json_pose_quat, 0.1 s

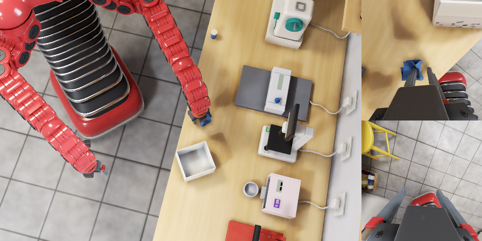R 648 -203 41, 0 0 -100, -52 -85 0, 80. L 668 283 24, 0 8 -100, -4 -100 -8, 28. Camera 1081 -95 1657, -26 18 -95, 52 86 2
{"right": {"position": [0.648, -0.203, 0.041], "rotation": [0.000, 0.962, -0.271, -0.001], "gripper": 0.080}, "left": {"position": [0.668, 0.283, 0.024], "rotation": [0.038, -0.999, 0.022, 0.000], "gripper": 0.028}}

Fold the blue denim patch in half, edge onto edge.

{"left": {"position": [0.668, 0.284, 0.024]}}
